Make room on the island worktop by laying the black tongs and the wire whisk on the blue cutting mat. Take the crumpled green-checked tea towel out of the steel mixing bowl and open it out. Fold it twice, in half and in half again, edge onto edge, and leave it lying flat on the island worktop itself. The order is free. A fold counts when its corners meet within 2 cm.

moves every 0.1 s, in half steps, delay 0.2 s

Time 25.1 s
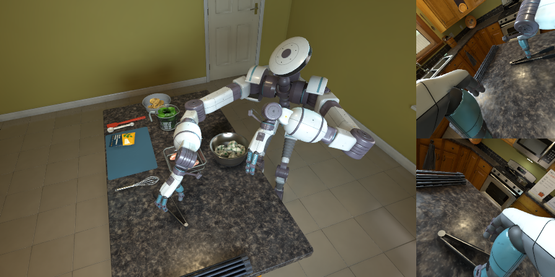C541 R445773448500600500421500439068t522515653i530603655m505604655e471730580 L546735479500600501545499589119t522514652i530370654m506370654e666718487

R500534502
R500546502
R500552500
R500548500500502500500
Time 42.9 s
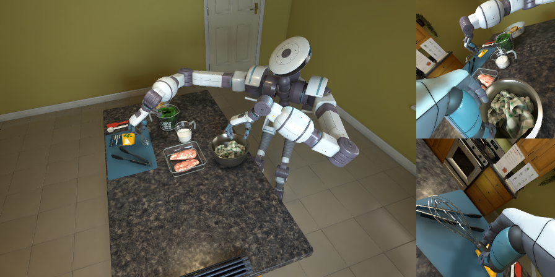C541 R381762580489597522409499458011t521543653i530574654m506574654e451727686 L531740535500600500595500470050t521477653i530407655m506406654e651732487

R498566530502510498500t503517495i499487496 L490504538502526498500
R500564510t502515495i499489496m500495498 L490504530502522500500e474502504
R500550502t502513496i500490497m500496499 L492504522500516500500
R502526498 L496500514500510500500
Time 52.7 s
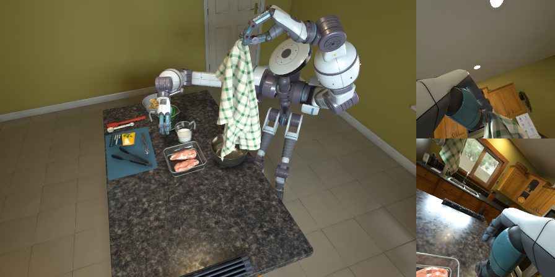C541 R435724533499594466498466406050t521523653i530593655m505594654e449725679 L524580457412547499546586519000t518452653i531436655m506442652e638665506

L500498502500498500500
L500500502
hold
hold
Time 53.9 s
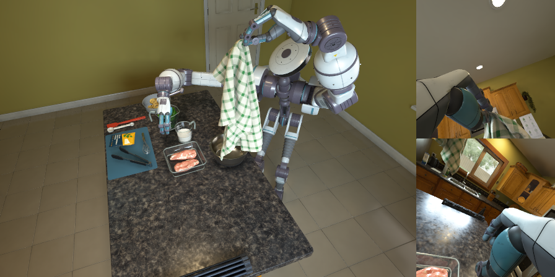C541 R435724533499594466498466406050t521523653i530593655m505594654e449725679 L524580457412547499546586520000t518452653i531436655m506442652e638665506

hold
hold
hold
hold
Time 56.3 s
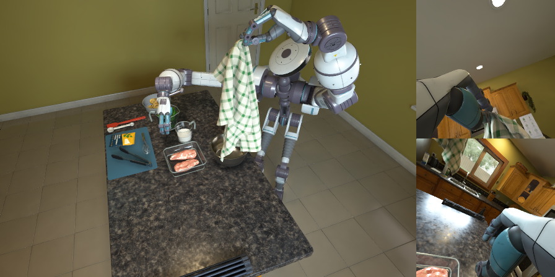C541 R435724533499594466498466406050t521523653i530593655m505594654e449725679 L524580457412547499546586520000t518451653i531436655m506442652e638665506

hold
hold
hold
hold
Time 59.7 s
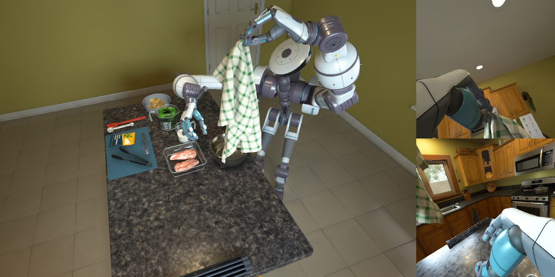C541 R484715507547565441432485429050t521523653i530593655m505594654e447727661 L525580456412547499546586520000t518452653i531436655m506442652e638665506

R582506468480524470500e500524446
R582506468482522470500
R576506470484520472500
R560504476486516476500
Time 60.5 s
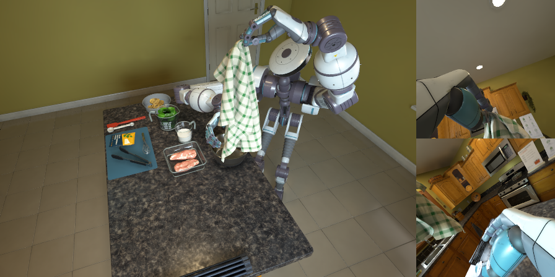C541 R512715495545531416412500453050t521523653i530593655m505594654e448738640 L524580456412547499546586520000t518452653i531436655m506442652e638665505

hold
hold
R500502500
R500502500 L500500500
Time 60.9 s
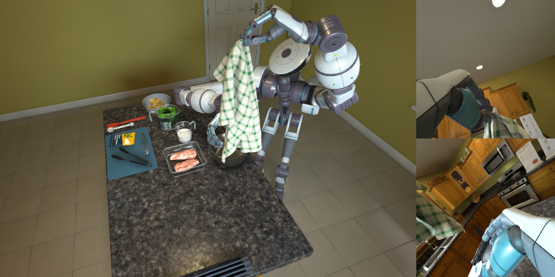C541 R512715495545531416412500453050t521523653i530593655m505594654e448738640 L525580457412547498546587520000t518452653i531436655m506442652e638665505

R500502500
R500502500
hold
hold
hold
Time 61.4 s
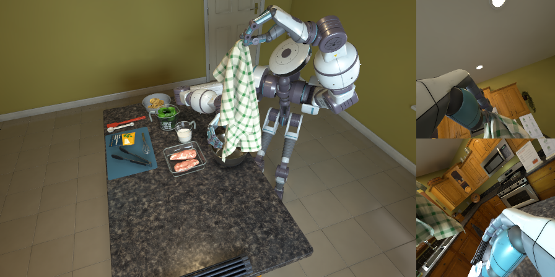C541 R512715495545531416412500453050t521523653i530593655m505594654e448738640 L525580457412547499546586520000t518452653i531436655m506442652e638665505

hold
hold
hold
hold
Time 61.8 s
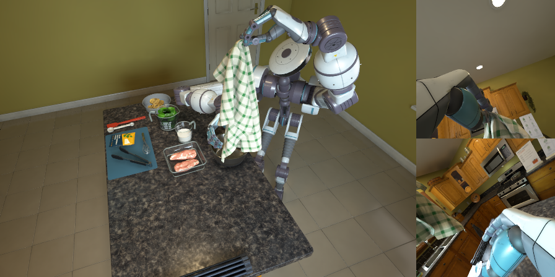C541 R512715495545531416412500453050t521523653i530593655m505594654e448738640 L524580456412547499546586520000t518452653i531436655m506442652e638665505

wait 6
R498498484498512498500t500499500i500501500m500501500e504500470
R496496466496526498500t500497500i500503500m500503500e510506434
R496494442492540498500e524516388
R494494426490552498500e538520356
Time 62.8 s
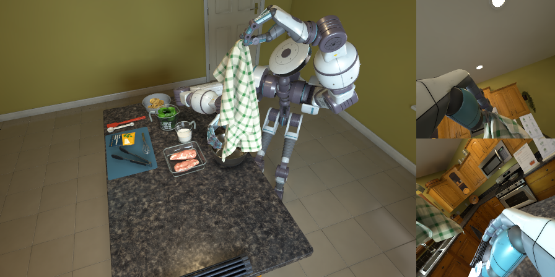C541 R510714490535529411407500463054t521521653i530595655m505596654e449739634 L524580457412547498546586519000t518452653i531436655m506442652e638665505

R496494418488558496500e554516338
R498490420488554498500e562508346
R500490426492536498500e552502384
R498490434496516500500e536500428
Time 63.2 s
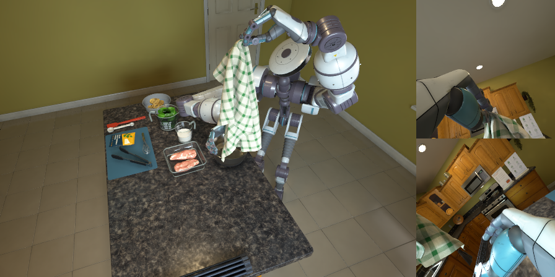C541 R508713474502522402400500498056t521520653i530596655m505597654e458742605 L524580456412547499546586520000t518452653i531436655m506442652e638665505

R496488440e526494452 L498498504
R496484446e522490460
R500476458e518484466
R500466472
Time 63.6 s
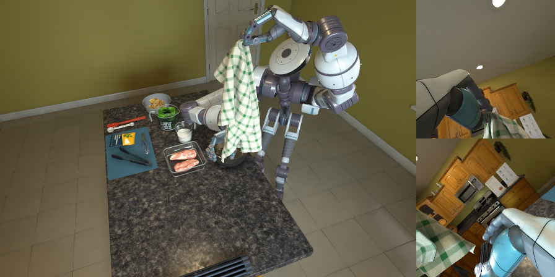C541 R507710461498521402400500502056t521520653i530596655m505597654e464741592 L524580457412547498546586520000t518452653i531436655m506442652e638665505

R500462486 L502498500
R500466494t500503500i500498500m500498500
R500478500t500506500i500494500m500495500
R500492500
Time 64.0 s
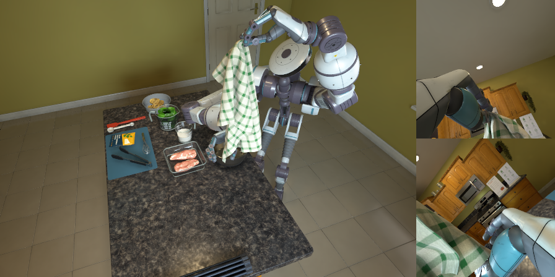C541 R507704459498521402400500502055t521520653i530596655m505596654e466737588 L525580456412547499546587520000t518452653i531436655m506442652e638665506

Rt500504500i500494500m500495500
R500500498t500503500i500494500m500495500
Rt500503500i500494500m500495500
Rt500503500i500494500m500495500
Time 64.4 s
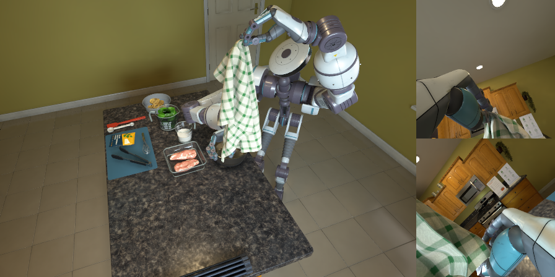C541 R507703458498521402400500502042t522526653i529588655m505590654e466737588 L524580456412547499546586520000t518452653i531436655m506442652e638665506

Rt500504500i500494500m500495500
Rt500504500i500494500m500495500
Rt500504500i500494500m500495500
Rt500504500i500494500m500495500
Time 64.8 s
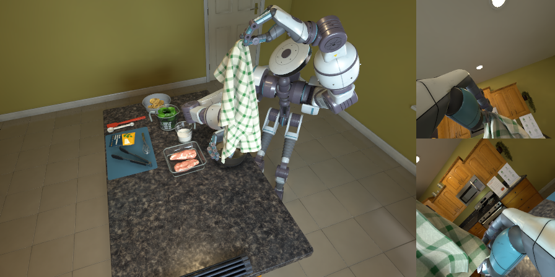C541 R507702459498520402400500502030t522531653i529579655m506583654e466737588 L524580457412547499546587520000t518452653i531436655m506442652e638665506

Rt500504500i500494500m500495500
Rt500504500i500493499m500495500
Rt500505500i500493499m500495500
Rt500505500i500494500m500495500
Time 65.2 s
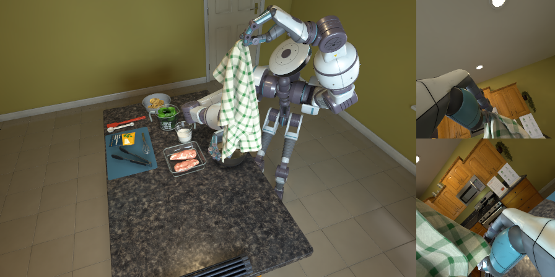C541 R507702459498520402400500502020t522535653i529573655m506577654e466737588 L524580456412547499546587520000t518452653i531436655m506442652e638665506

Rt499505500i500496500m500495500
Rt499505500i500495500m500495500
Rt500505500i500495500m500495500
Rt500505500i500495500m500495500
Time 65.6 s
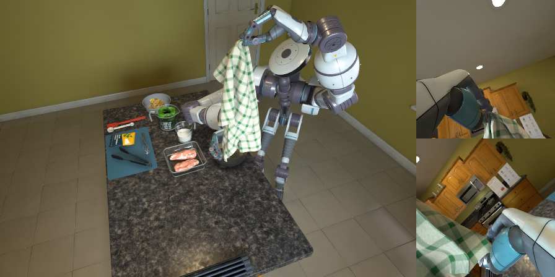C541 R507702458498520402400500502006t521542653i529565655m506570654e466737588 L524580456412547499546586520000t518452653i531436655m506442652e638665506

Rt500505500i500496499m500495500
Rt500505500m500495500
Rt500507500m500495500
Rt501510497i500494498m500498499
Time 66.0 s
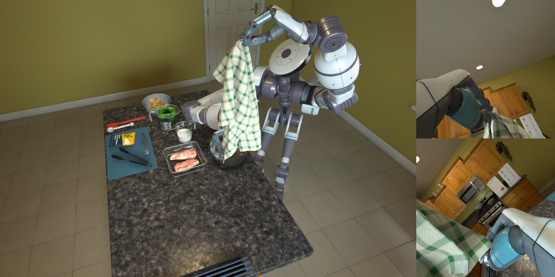C541 R507702459498520402400500502000t521544654i529561654m505564655e466737588 L524580456412547499546586520000t518452653i531436655m506442652e638665506

Rt503525491i499485494m501493496
Rt505538483i498477489m501489494
Rt506541481i499475487m501488494
hold
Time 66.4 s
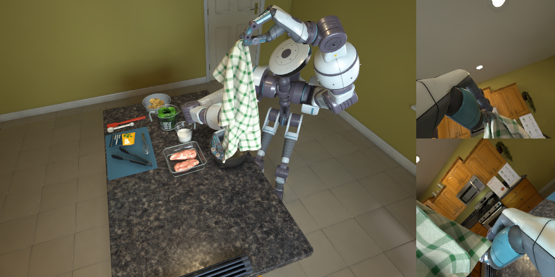C541 R507702459498520402400500502000t520546654i529561654m506561653e466737588 L524580456412547499546586520000t518452653i531436655m506442652e638665506

Rm502491495
hold
hold
Rt505538482
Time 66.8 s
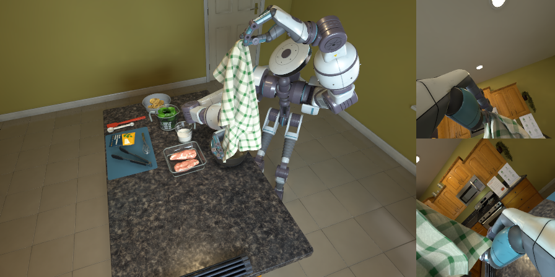C541 R507702459498520402400500502000t521548653i530562654m506559653e466737588 L524580456412547499546586520000t518452653i531436655m506442652e638665506

hold
R500498500
hold
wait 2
R494486504504498502500e492482510 L510512490500500498500
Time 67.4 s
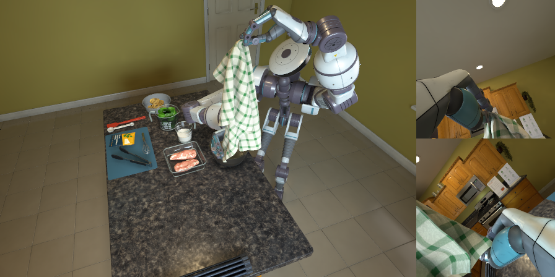C541 R507702459498520402400500502000t521548653i530562654m506559653e466737588 L524580456412547499546586520000t518452653i531436655m506442652e638665506

R486470508508494504500 L520526478502502496500
R478448512512490508500 L534546464502504494500
R474440516516486510500 L544558452502504490500
R470426518520484512500e478444534 L550570442502504488500
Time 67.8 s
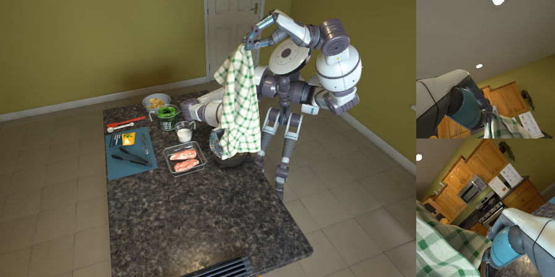C541 R505697460501525403400497498000t521548653i530562654m506559653e464732591 L528585453413550500549585519000t518452653i531436655m506442652e640668503

R466420520522482512500e478436538 L552572442502506488500
R464414522522482512500e482436536 L552576440502506488500
R464412522522480512500e486436534 L554572442502506486500
R466410520522480514500e492436526 L552578442502506486500
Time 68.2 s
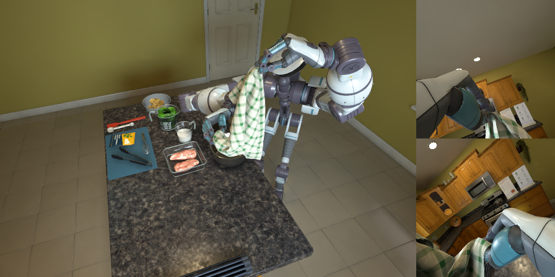C541 R498682464510540409402490485000t521549653i530562655m506560653e460720598 L539600441417556503556581519000t518452653i531436655m506442652e646675499

R468410518522480514500e500436518 L546582446502506486500
R472408516524480514500e508432506 L540588450502506486500
R478408514522482514500e514428500 L532594458502506484500
R486408512520484518500 L520600468502510482500
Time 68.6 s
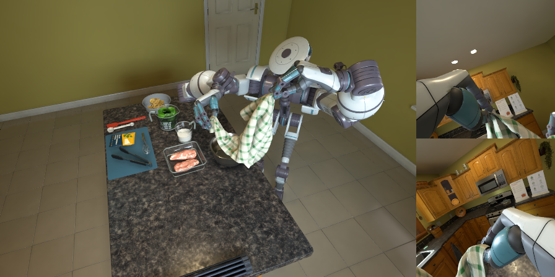C541 R492663468518556419406484469000t520549653i530562655m506560653e460706601 L549618429423564507564575517000t518452653i531436655m506442652e650681496

R490406512516486520500 L510604478502512482500
R498406508512488520500 L496606490502516482500
R502406506510490520500e532432486 L488608496502516482500e492530488
R510408502510490522500e538424484 L476604506502518482500
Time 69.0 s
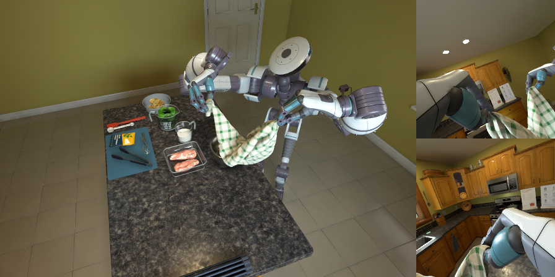C541 R490645471518568429413477457000t520549653i530562655m506560653e465692599 L552640425432572513573567512000t518452653i531436655m506442652e650689493

R512406502508490522500e540428484 L474602512502516482500
R518406502508490522500e546430480 L468602520502516482500
R516408502508492522500e550430482 L466602520502516484500
R518412500508492522500e554430482 L464602520502516484500
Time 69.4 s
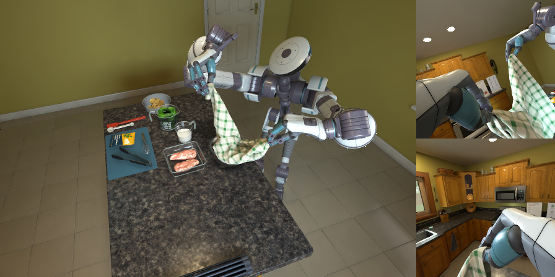C541 R492625472512575435421468448000t520549653i530562655m506560653e474677595 L547662428444580521582557504000t518452653i531436655m506442652e648697490

R518414500508492520500e556434484 L466600518502516484500
R516422500506492518500e554436486 L468594518500516484500
R514430500506494516500 L470586518500514486500
R510446500504496514500 L476566514500510488500
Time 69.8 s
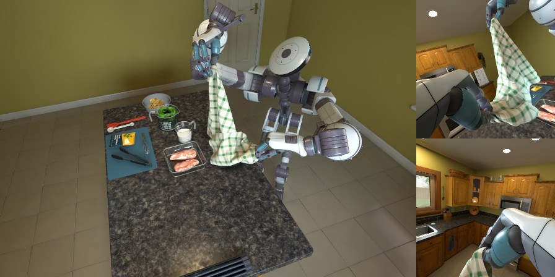C541 R496606472504581442430460440000t519549653i530562655m506560653e485663591 L539686432457586528588547493000t518452653i531436655m506442652e644706489

R510460500502496510500 L484546508502506492500t507464484
R504480500 L492522504t506476490i498514494m500497500
L496508502500502498500t504502498i499492499m499486502
Lt503522501i499476499m499472503
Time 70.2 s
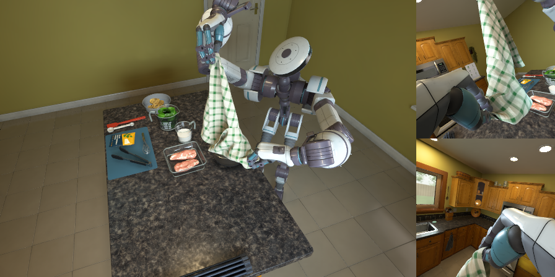C541 R498599472501582443434458437000t519549653i530562655m506560653e493656590 L537694434462587531590543490000t519451653i531435656m506441652e641710489

Lt503528502i498475499
Lt501522501i499480499m500482501
L502500500t500508500i500493500
Lt500500499
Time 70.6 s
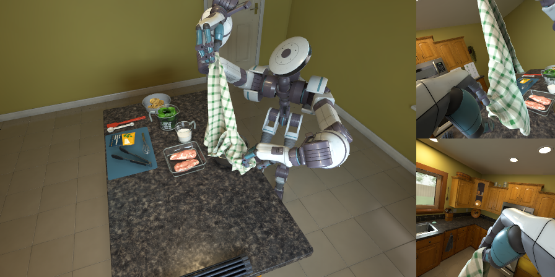C541 R497599472501582443434458438000t519549653i530562655m506560653e492656590 L536694434463588530590542490045t522476653i530409654m506412655e640709489

Lt500499500
Li500501500m500499500
L502500500
L514500492504496498500
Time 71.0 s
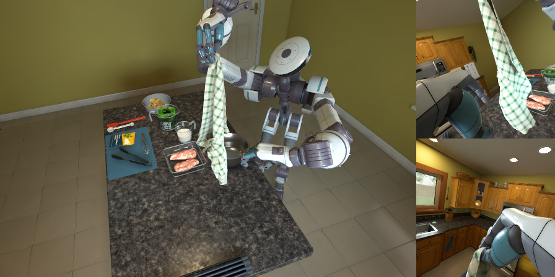C541 R497599472501582443434458438000t519549653i530562655m506560653e492656590 L537694434463588530590542490046t522475653i530409655m506409655e640709489

L532498480510490494500
L554496468518484490500
R502498500 L568494460522480486500
L582494452526476484500
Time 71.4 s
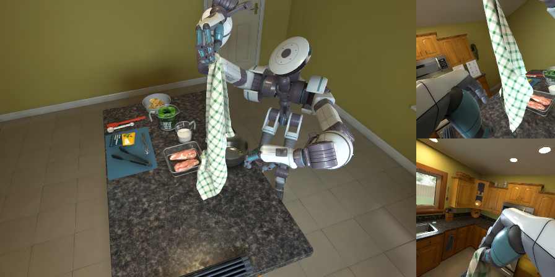C541 R497599472501582443434458438000t519549653i530562655m506560653e492656590 L545694430464586535593538501046t522475653i530409655m506409655e643708489

L586492450528474484500
L584494452526476484500
L574494456522480484500
L556494468518484488500
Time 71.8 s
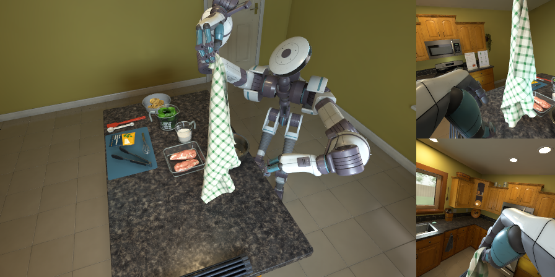C541 R498599472501582443434458438000t519549653i530562655m506560653e492656590 L562692420467582546594525523046t522475653i530409655m506409655e647703489

L536498480512488490500
L518500490
hold
hold
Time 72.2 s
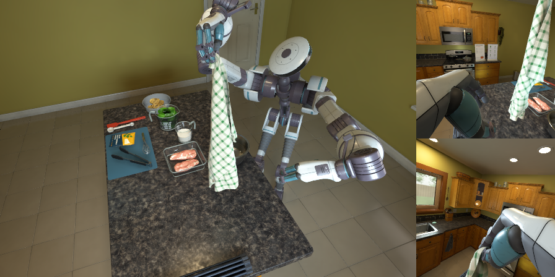C541 R498599472501582443434458438000t519549653i530562655m506560653e493656590 L569692416468580550593518532046t522475653i530409655m506409655e646697491

hold
L500500500500500500500
hold
hold
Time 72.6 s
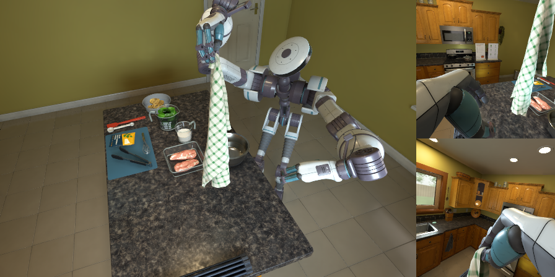C541 R497599472501582443434458438000t519549653i530562655m506560653e493656590 L569692416468581550593517531046t522475653i530409655m506409655e646697491

hold
hold
hold
hold
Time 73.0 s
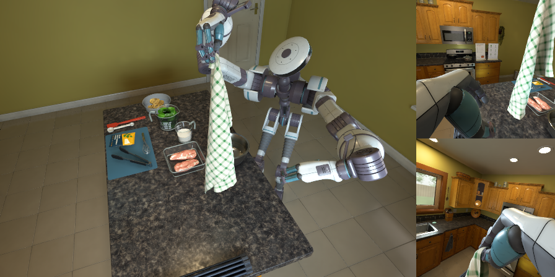C541 R497599472501582443434458438000t519549653i530562655m506560653e493656590 L569692416468581550593517531046t522475653i530409655m506409655e646697491

hold
hold
hold
hold
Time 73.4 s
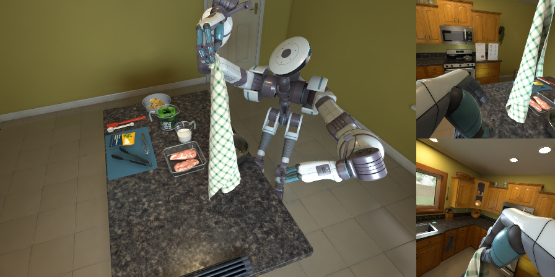C541 R497599472501582443434458438000t519549653i530562655m506560653e493656590 L569692416468581550593517531046t522475653i530409655m506409655e646697491

hold
hold
hold
hold
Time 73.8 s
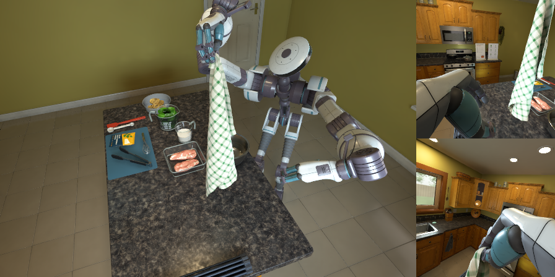C541 R497599472501582443434458438000t519549653i530562655m506560653e493656590 L569692416468581550593517531046t522475653i530409655m506409655e646697491

hold
hold
hold
hold
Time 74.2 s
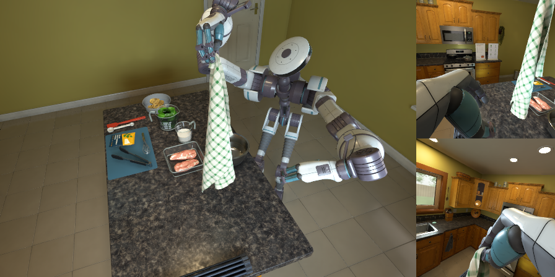C541 R497599472501582443434458438000t519549653i530562655m506560653e493656590 L569692416468581550593517531046t522475653i530409655m506409655e646697491

hold
hold
hold
hold
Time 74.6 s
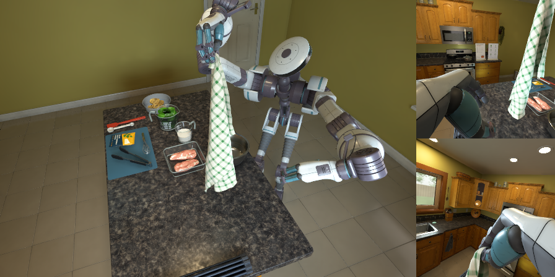C541 R497599472501582443434458438000t519549653i530562655m506560653e493656590 L569692416468581550593517531046t522475653i530409655m506409655e646697491

hold
hold
hold
hold
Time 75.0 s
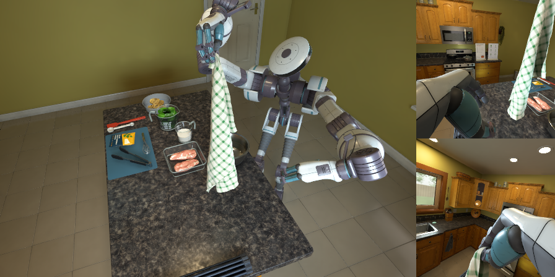C541 R497599472501582443434458438000t519549653i530562655m506560653e493656590 L569692416468581550593517531046t522475653i530409655m506409655e646697491

hold
hold
hold
hold
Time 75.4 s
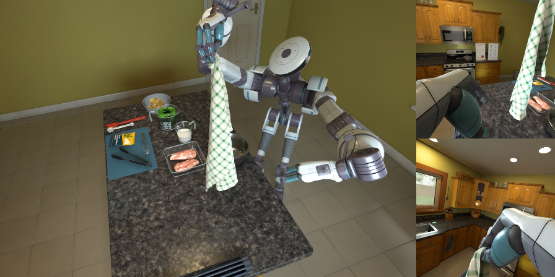C541 R497599472501582443434458438000t519549653i530562655m506560653e493656590 L569692416468581550593517531046t522475653i530409655m506409655e646697491

hold
hold
hold
hold
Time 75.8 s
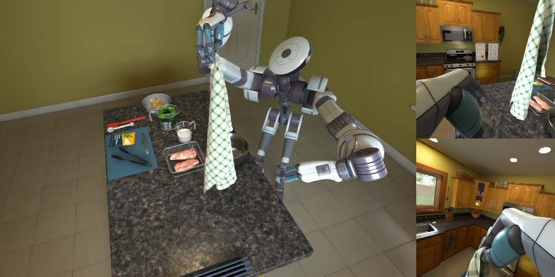C541 R497599472501582443434458438000t519549653i530562655m506560653e493656590 L569692416468581550593517531046t522475653i530409655m506409655e646697491

hold
hold
hold
hold
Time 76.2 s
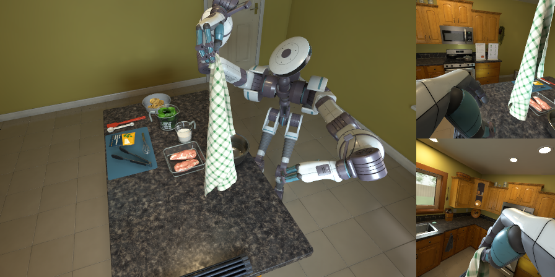C541 R497599472501582443434458438000t519549653i530562655m506560653e493656590 L569692416468581550593517531046t522475653i530409655m506409655e646697491

hold
hold
hold
hold
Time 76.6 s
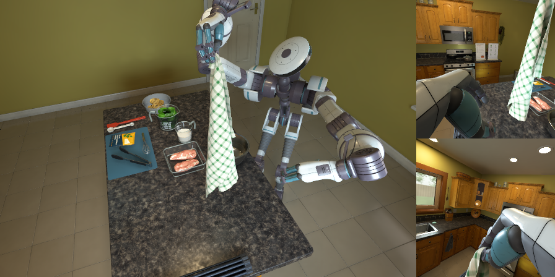C541 R497599472501582443434458438000t519549653i530562655m506560653e493656590 L569692416468581550593517531046t522475653i530409655m506409655e646697491

hold
hold
hold
hold
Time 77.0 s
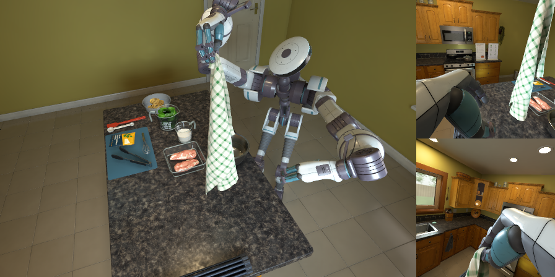C541 R497599472501582443434458438000t519549653i530562655m506560653e493656590 L569692416468581550593517531046t522475653i530409655m506409655e646697491

hold
hold
hold
hold
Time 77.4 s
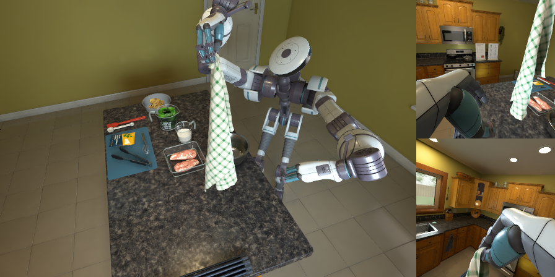C541 R497599472501582443434458438000t519549653i530562655m506560653e493656590 L569692416468581550593517531046t522475653i530409655m506409655e646697491

hold
hold
hold
hold
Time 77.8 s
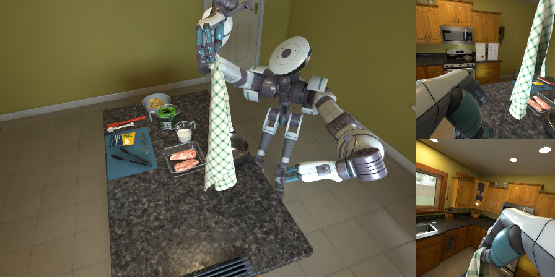C541 R497599472501582443434458438000t519549653i530562655m506560653e493656590 L569692416468581550593517531046t522475653i530409655m506409655e646697491

hold
hold
hold
hold
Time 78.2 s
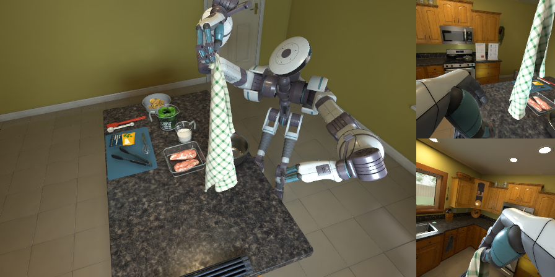C541 R497599472501582443434458438000t519549653i530562655m506560653e493656590 L569692416468581550593517531046t522475653i530409655m506409655e646697491

hold
hold
hold
hold
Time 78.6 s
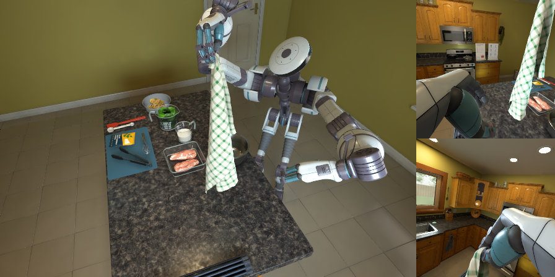C541 R497599472501582443434458438000t519549653i530562655m506560653e493656590 L569692416468581550593517531046t522475653i530409655m506409655e646697491

hold
hold
hold
hold
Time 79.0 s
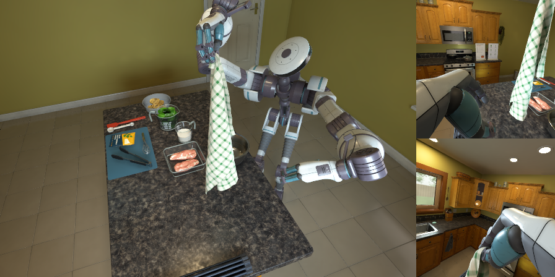C541 R497599472501582443434458438000t519549653i530562655m506560653e493656590 L569692416468581550593517531046t522475653i530409655m506409655e646697491

hold
hold
hold
hold
